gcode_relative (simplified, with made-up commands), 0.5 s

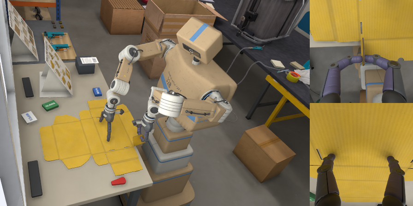R 451 -42 815, 10 0 -100, 1 100 0, 126, tips 0 -75 146, 0 75 146. L 299 105 856, 13 0 -99, -1 -100 0, 0, tips 0 11 128, 0 -4 126. Base. Camera 862 961 1942, -44 -64 -62, -89 41 21

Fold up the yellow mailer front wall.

T1 G91 G1 X0.4 Y0.1 Z-0.2 A0.0 B0.0 C0.0 S119.3
T1 M100 (thumb) 0.0 1.1 0.1
T1 M100 (index) 0.0 -2.1 0.4
T2 G91 G1 X52.8 Y0.3 Z0.1
